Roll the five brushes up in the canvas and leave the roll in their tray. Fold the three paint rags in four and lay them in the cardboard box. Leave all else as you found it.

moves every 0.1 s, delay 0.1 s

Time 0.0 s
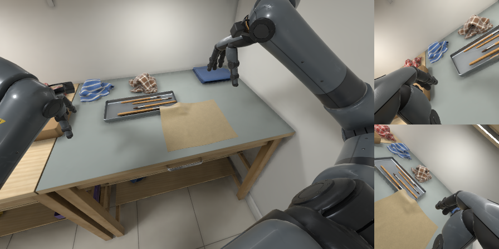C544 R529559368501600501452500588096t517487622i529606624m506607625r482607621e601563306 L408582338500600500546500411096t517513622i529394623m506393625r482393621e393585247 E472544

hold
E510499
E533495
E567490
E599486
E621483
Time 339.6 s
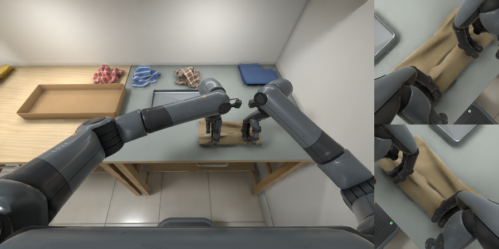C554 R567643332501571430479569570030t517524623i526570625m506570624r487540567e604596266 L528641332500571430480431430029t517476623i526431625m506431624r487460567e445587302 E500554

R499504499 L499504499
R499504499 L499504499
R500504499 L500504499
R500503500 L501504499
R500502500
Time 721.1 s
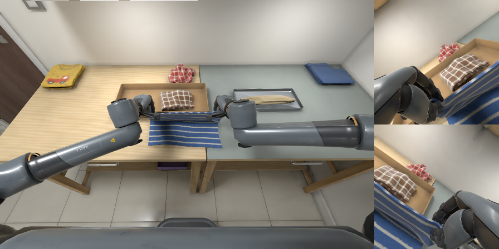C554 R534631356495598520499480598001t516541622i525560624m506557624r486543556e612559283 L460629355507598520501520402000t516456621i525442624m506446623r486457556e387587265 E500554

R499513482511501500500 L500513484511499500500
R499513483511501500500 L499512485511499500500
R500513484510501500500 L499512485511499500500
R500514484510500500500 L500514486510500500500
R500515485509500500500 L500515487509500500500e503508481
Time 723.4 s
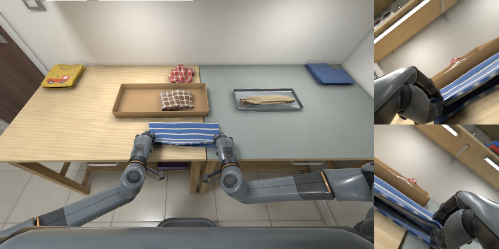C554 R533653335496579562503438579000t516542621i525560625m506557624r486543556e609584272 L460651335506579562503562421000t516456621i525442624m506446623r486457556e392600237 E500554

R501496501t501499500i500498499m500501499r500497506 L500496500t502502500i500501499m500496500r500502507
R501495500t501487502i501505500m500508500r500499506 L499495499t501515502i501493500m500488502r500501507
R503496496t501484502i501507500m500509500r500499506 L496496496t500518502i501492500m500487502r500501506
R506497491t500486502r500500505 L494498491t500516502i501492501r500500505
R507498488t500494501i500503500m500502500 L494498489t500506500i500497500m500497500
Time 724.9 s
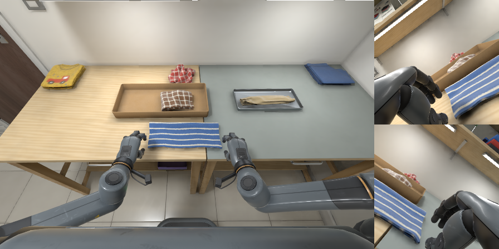C554 R541643325496586550502450586029t517524624i526570624m506570624r487540566e619571266 L453642326506586551503551414030t517476624i526430625m506430625r487459567e381587232 E500554

R503480501490499500500 L497481501490500500500
R502487501493500500500 L499488501494501500500
hold
R500499500500500500500t500499500
hold
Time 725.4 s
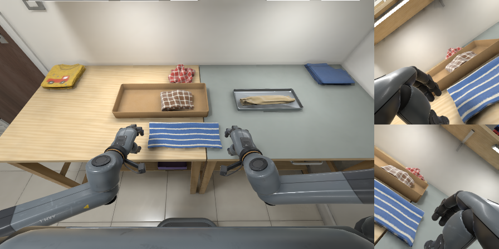C554 R542636325495593537501463593039t517519623i526575625m506575624r487540566e622561264 L451634326507592538502538408039t517481623i526425625m506425625r487459567e378580235 E500554

L501499502499499501500t500502500i500499500m500499500
L503497513497499501500
L507494526496498501500t500502500i500498500m500498500
L509492533495498502500e509513534
L510491533494498502500t500502500i500498500m500498500e510510537
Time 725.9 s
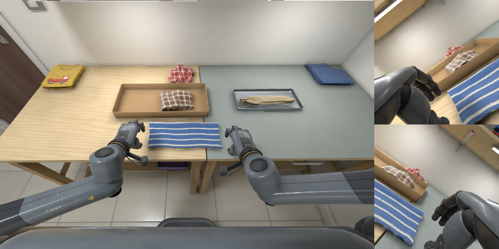C554 R542636325495593538501462593039t517519623i526575625m506575624r487540566e622561265 L453633332506593535503535406042t517483623i526424625m506424625r487459567e380584241 E500554

L510491533494498502500
L510492532494498502500t500502500i500498500m500498500
L509493532495498502500
L509493532495498501500t500502500i500498500m500498500
L509492532494498501500
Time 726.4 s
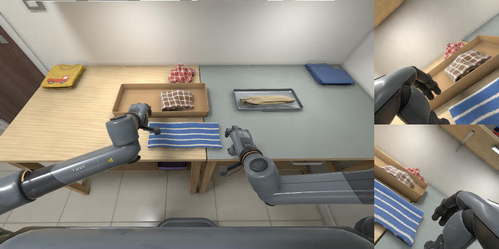C554 R542635325495593538501462593039t517519623i526575625m506575624r487540566e622561264 L458629349501597525505525403047t517485623i526422625m506421625r487459567e387589260 E500554

L510493532495498502500e518499535
L510498530496498501500
R500500500 L510502528496498500500
L510504527496499500500
L511504527497499500500
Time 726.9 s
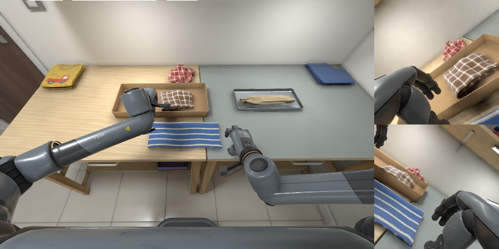C554 R542635325495593538501462593039t517519623i526575625m506575624r487540566e622561264 L463627365499599515509515402050t517486623i527420625m506420625r487459567e397590276 E500554

L511504527497499499500
L511504527497499499500
L511505527497499499500
L511505527497499500500
L511505528496499500500e524493521
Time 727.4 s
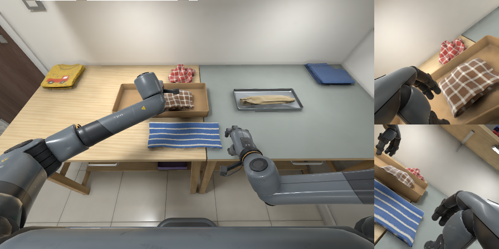C554 R542635325495593538501462593039t517519623i526575625m506575624r487540566e622561264 L469630379500600508511508401050t517486623i527420625m506420625r487459567e408590288 E500554

L511504528496498499500e525491521
L510504528497498499500
L509505525498499500500
L506509515499500500500
L502514505500500500500
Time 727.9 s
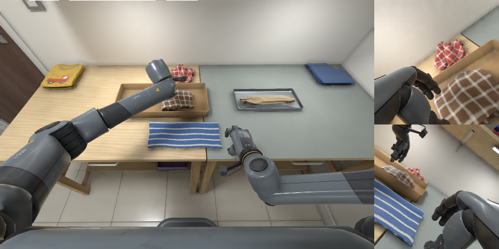C554 R542635325495593538501462593039t517519623i526575625m506575624r487540566e622561264 L475633394500600501513501401050t517486623i527420625m506420625r487459567e422586298 E500554

L499517500
L499517500
L500517500
L501518500
L500518500
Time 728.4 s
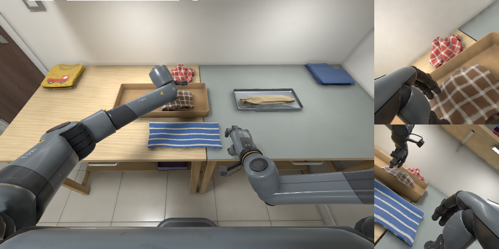C554 R542635325495593538501462593039t517519623i526575625m506575624r487540566e622561264 L475641396500600500513501401050t517486623i527420625m506420625r487459567e426588298 E500554

L499517500
L496510500
L492504500500501500500
L490502499
L489502499
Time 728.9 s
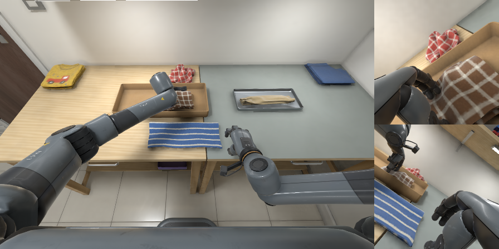C554 R542635325495593538501462593039t517519623i526575625m506575624r487540566e622561264 L474647396500600501513501401050t517486623i527420625m506420625r487459567e427590298 E500554

L489501500500501500500
L489500500e490496499
L489500499500502500500i500499500
L489500500t500501500
L494501499m500499500
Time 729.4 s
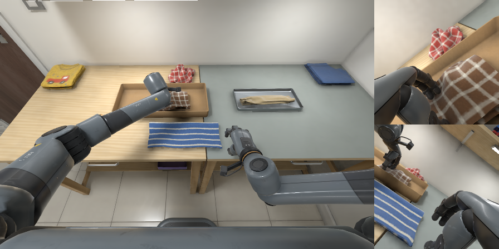C554 R542635325495593538501462593039t517519623i526575625m506575624r487540566e622561264 L468647396500600501510501401049t517486623i527420625m506420625r487459567e422589296 E500554

Lt499501500
L499501500
hold
hold
L491501501500501500500
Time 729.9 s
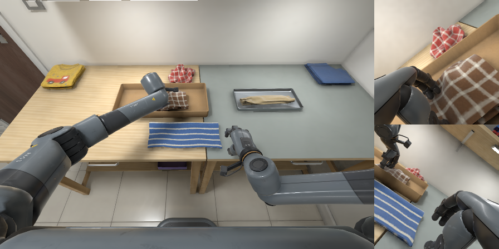C554 R542635325495593538501462593039t517519623i526575625m506575624r487540566e622561264 L467647395500600501510501400050t517486623i527420625m506420625r487459567e421589296 E500554

L482501501
L478500501500502499500
L478500500t499501500
L478501500499502500500
L478501500
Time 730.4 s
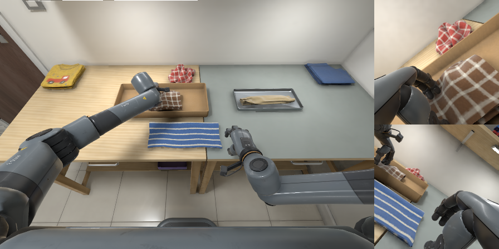C554 R542635325495593538501462593039t517519623i526575625m506575624r487540566e622561264 L458647396500600501507501400050t517486623i527420625m506420625r487459567e416588294 E500554

L478502501500502500500
L478502501500502500500
L477501501500502500500t500501501
L478501501500502500500
L478501501
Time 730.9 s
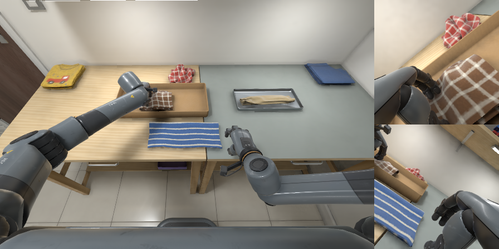C554 R542635325495593538501462593039t517519623i526575625m506575624r487540566e622561264 L446648396500600501503501400051t517487624i527420625m506420624r487459567e410587292 E500554

L479501501500501500500i500501500
L479501500500501500500
L479501500500502500500t499501499e490494497
L479501500e490493497
L478501501500501500500
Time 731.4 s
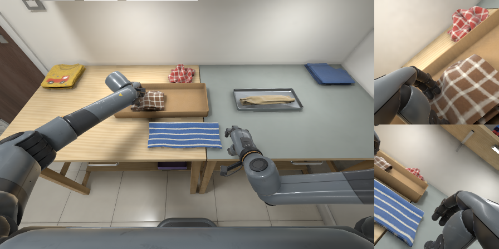C554 R542635325495593538501462593039t517519623i526575625m506575624r487540566e622561264 L435647396500600501500501400050t517487624i527420625m506420624r487459567e405585289 E500554

L479501501500501500500
L480501501500501500500
L479501501500501500500i500499500
L479501501500501500500
L487501500
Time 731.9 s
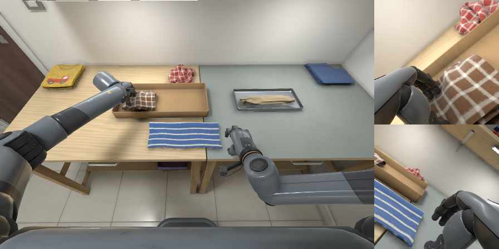C554 R542635325495593538501462593039t517519623i526575625m506575624r487540566e622561264 L424648397500600501498501400051t517487623i527420625m506420624r487459567e401582288 E500554

hold
hold
hold
R499500501499497500500 L500492500
R498499501499495500500 L499483499t500500501
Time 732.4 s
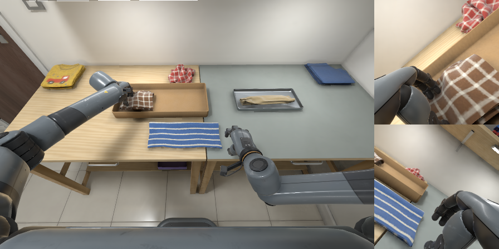C554 R542636325495593537501463593039t517519623i526575625m506575624r487540566e622561264 L422647397500600501498501400051t517487623i527420625m506420624r487459567e400582287 E500554

R497498501499494500500 L500477499500501500500t500499500
R497498500499493500500 L501476499
R497498500498493500500 L501476499
R497498501498493500500i500501500m500501500 L502479498t500499500i500501500m500501500
R494499503497491499500e500490503 L509485493500506500500t501500500
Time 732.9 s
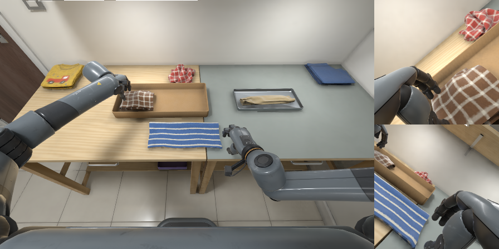C554 R540635325491594534489465593039t517519623i526575625m506575624r487540566e623558263 L422636396500600501497501400050t517486623i527420625m506419625r487459567e397578286 E500554

R491500504497489499500t500499500e499491505 L517493488500512500500t500499500
R490499504497488499500 L520497486499514500500t500501500
R490499503496488499500t500499500i500501500m500501500 L521497487499515500500t500499500e494493497
R490500504496487498500 L522496487500515500500t500500501e494492497
R490500504496487498500t500499500 L522496487500515500500t500499500
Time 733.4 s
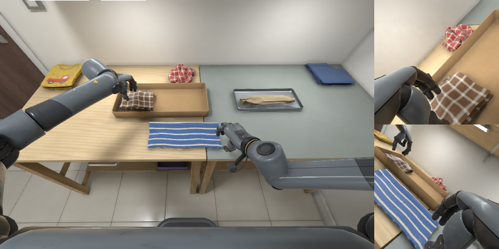C554 R535634327487596526469471591042t517518623i526576625m506576624r487540566e623553265 L431632390500600501475501403049t517486624i527420625m506420625r487459567e393575284 E500554

R489499503496487499500 L521498487500514499500i500501500m500501500
R489499503496488499500t500499500i500501500m500501500 L522498487500514499500
R489499504496488499500t500499500 L522497486499515500500
R489499504496488499500t500499500 L521496486499515500500
R489499503496487499500 L521496486500515500500
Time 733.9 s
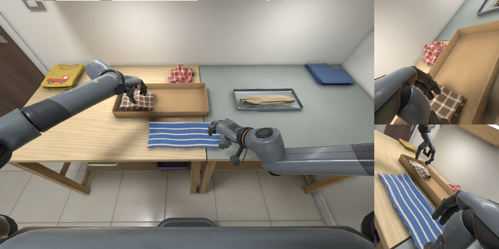C554 R529635329485598515448479583044t517517623i526577625m506577624r487540566e622550269 L443630383500600500450500413047t517485624i526421625m506421625r487459567e391573283 E500554

R489500503496487498500t500499500i500501500m500501500 L521497486500515500500
R489499504497488498500 L521497486500514500500i500501500m500501500
R489499504497488498500 L521497486499514499500
R488502504499488498500 L522500487499514499500
R486504504501488497500 L523504488499514499500
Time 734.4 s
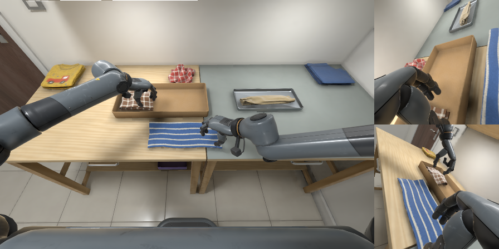C554 R523635331486599506429486569045t517516623i526578625m506578624r487540566e618546277 L454629376500600500429501430046t517485624i526422625m506422625r487459567e391572284 E500554

R485505503502488496500 L524507488498514500500
R485504502503488496500 L524507489498514500500
R485505502503488497500 L523507489499514499500
R484505502502488497500 L523507489499514499500
R484505503502488496500 L523507489499513499500
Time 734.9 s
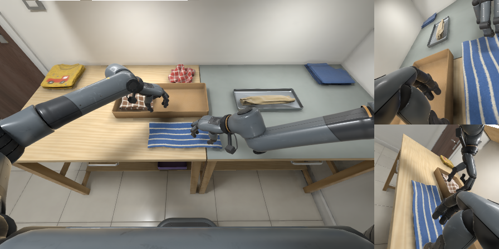C554 R515637333490599507415488551045t517516623i526578625m506578624r487540566e611544287 L467633370501600498413500451046t517485624i526422625m506422625r487459567e395574287 E500554

R484504504503487496500 L524507489499513499500
R484504503503487496500 L524507489499514500500
R485504503503488496500 L524507489498514500500
R485504503502488497500 L524507488498514499500
R486504503502488497500 L524507488499514499500e515503510
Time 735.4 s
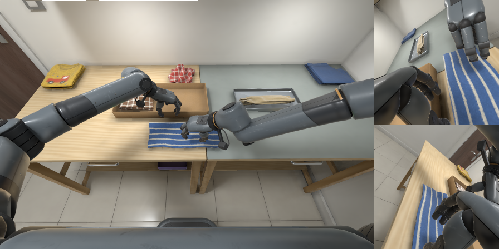C554 R506640335496599510405493529045t517516623i526578625m506578624r487540566e600540297 L480637364501600495403500475046t517485624i526422625m506422625r487459567e402577292 E500554

R485504503503488496500 L523508489499514500500e516502510
R485505503503488496500 L523507490499513500500e517503510
R485505502503488496500 L524507489499513499500
R486504502502489497500 L523506489499513499500
R491502501501493498500 L515503492499508500500
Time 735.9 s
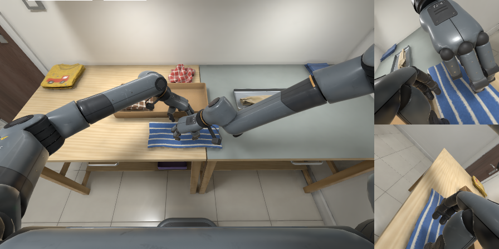C554 R498642336500599515400499507045t517516623i526578625m506578624r487540566e587536305 L493640359501600493400501500046t517485624i526422625m506422625r487459567e411579297 E500554

L505501497
L500500500500500500500
hold
hold
R499507501 L500506500
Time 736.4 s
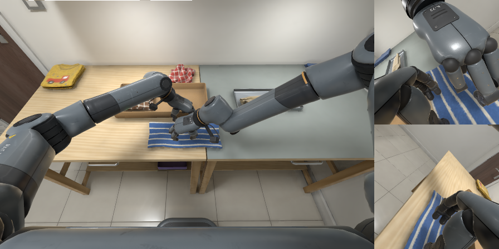C554 R497642337500599515400500503045t517516623i526578625m506578624r487540566e583535307 L495641358500600493400501505046t517485624i526422625m506422625r487459567e414580298 E500554

R499513501 L501511500
R500515501 L501514501
R500514501 L500513502
R500514501 L499513501
R500514501 L500512500
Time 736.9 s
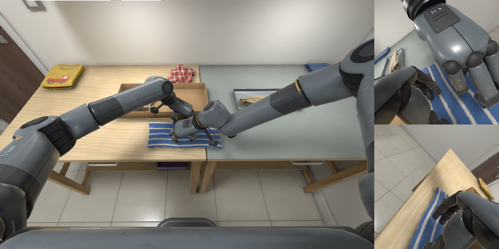C554 R496649337500599515400500503045t517516623i526578625m506578624r487540566e583541308 L495647358500600493400501505046t517485624i526422625m506422625r487459567e416582298 E500554

R500511501 L500510501
R500508500 L500507501
R500506500 L499506500
R500507500 L499507500
hold
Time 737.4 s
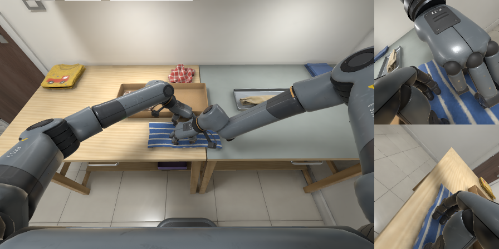C554 R496653338500599515400499503046t517515623i526577624m506578624r487540566e582546309 L495651359501600493400501505046t517485624i526422625m506422624r487459567e418584298 E500554

L499505500
Rt500503500i500499500m500498500 Lt500497500i500502500m500501500
Rt501509499i500497500m500497500r500500499 Lt500491500i500504500m500503500r500500499
R501506500t501517498i499493500m500493499r500500497 Lt501482497i499509499m500508499r500500497
Rt502523496i499489499m500490498 Lt502476495i499512498m500511498
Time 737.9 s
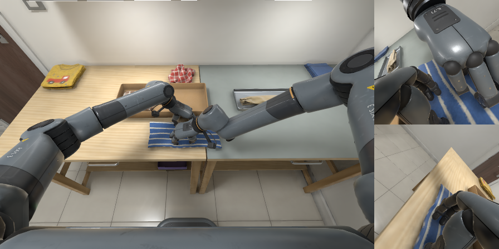C554 R496653338500599515400499503041t516518623i526576624m506576624r487540566e583547309 L495651359501600493400501505040t517481624i526425625m506424624r487459566e418584298 E500554

Rt502520496i499488499m500490498r500500497 Lt501482496i499510498m500510498r500500497
Rt502510498r500500497 Lt500493499m500506500r500500497
Rt501502500m500497500 Lt500500501i500502500
Rt500497501i500498500m500500501r500500499 Lt500504501i500500501m500500501r500500499
Rt500491502i500502500m500503501r500500503 Lt499509502i500497501m500497501r500500503
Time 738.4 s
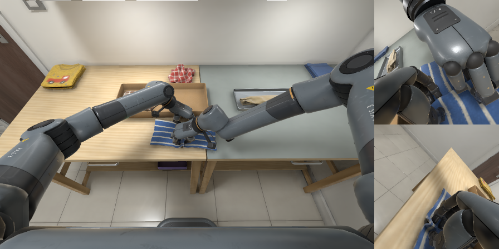C554 R496654338499599515400499503014t517536621i525567624m506566623r487540561e583547309 L495652359501600493400501505015t518465621i525434623m506434623r487459562e418584298 E500554

Rt500487503i500505501m500505502r500500505 Lt499512502i500495501m500495502r500501505
Rt500487502m500506501r500500505 Lt499511502i501494501m500495502
Rt500488502i500505501m500505501 Lt499510502m500494502r500500502
Rt500490502i501506502m500504501 Lt499508501i500495501
Rt500492501m500503501 Lt499507501m500495502
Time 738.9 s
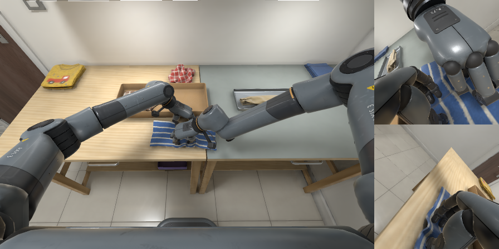C554 R496653338499599516400499503030t517524623i526569624m506571624r487540567e583547309 L495651359501600493400501505031t517477623i526429624m506430624r487460567e418584298 E500554

Rt500498501i500502501m500499501 Lt500501500i500499500m500497501
Rt501506499i500499500m500498499r500500499 Lt500492499i500503499m500501500r500500499
Rt501512498i500497499m500495498r500500497 Lt501485497i499507499m500505499r500500497
Rt501516497i500495499m500494498 Lt502479495i499510498m500508498
Rt502515497i500494499m500494499r500500497 Lt502477493i499511497m500510497r500500497
Rt502519494i499490498m500491498r500500497 Lt502481493i499510497m500510497r500500497
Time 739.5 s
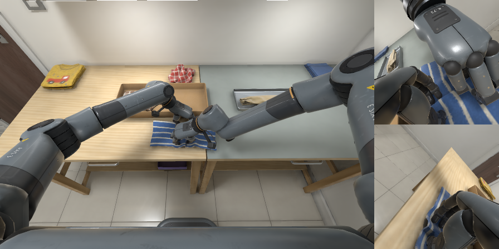C554 R496653338500599515400499503021t517530622i525568624m506568623r487540564e583547309 L495652359501600493400501505017t517467621i525433624m506433623r487460564e418584298 E500554

Rt503520492i499488497m500490497r500500497 Li499509498m500509498r500500497
Rt502517493i499488497m500491497r500500497 Li499509498r500500497
Rt503517493i499488497m500490497r500500497 Lt502483493i499511497m500510497r500500497
Rt503518493i499487497 Li499511497
Rt503521491i499485496m500488495r500501498 Lt503479491i499513496m500512495r500499498
